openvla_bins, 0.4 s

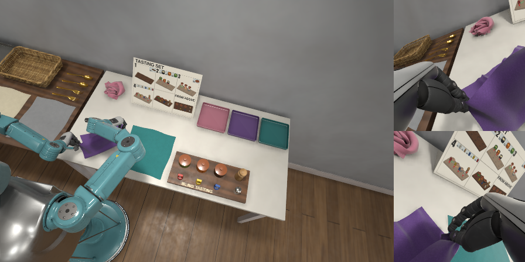R -445 -13 1249, -10 46 88, 66 -63 40, 0, tips 16 44 122, 26 53 125, 4 52 123. L -645 70 1174, 10 39 92, 34 85 -40, 0, tips 12 -42 125, 22 -47 125, 4 -49 126. Base. Camera 2051, 10 -45 -89

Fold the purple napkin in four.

119 117 158 128 128 128 0 128 128 128 128 128 128 128 128 128 114 113 165 128 128 128 0 128 128 128 128 128 128 128 128 128 128 128 128
